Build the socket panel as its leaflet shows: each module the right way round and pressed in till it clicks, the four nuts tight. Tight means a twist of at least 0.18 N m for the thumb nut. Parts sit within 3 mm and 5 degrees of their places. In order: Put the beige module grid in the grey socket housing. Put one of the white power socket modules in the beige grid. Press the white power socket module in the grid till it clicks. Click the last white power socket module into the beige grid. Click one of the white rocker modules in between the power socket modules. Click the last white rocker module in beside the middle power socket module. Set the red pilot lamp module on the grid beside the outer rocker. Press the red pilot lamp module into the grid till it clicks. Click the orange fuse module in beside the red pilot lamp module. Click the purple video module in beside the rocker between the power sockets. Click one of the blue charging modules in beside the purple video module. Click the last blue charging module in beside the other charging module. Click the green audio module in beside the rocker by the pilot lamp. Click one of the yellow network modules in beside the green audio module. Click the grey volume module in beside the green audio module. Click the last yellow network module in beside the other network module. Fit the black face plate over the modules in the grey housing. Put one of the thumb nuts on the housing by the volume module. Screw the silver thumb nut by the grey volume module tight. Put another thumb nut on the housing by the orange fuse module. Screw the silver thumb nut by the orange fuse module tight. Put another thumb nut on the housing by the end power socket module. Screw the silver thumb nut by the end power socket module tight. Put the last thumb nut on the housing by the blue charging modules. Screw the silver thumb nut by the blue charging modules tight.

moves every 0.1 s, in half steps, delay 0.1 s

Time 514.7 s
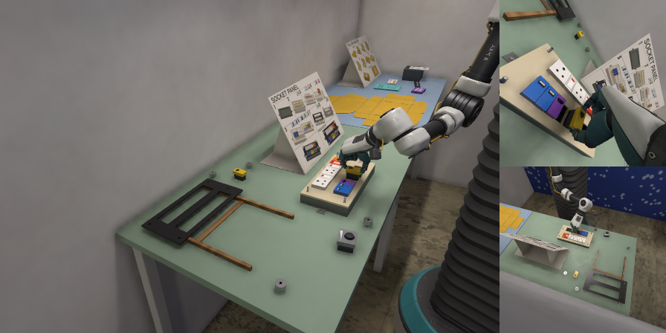C529 R576632477518594528416499555024t514519624i514573625m507545563r490543556l478541551e657589490

hold
R500498498
R499498496
hold
hold
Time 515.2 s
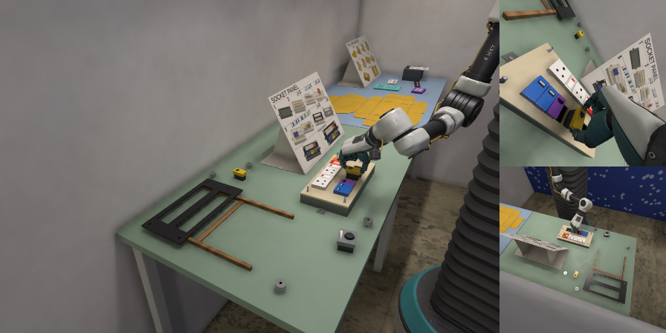C529 R575632477518594528417499555024t514519624i514573625m507545563r490543556l478541551e657589490

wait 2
R502498500
hold
R500502500
R500504498
R500506498
R502506498
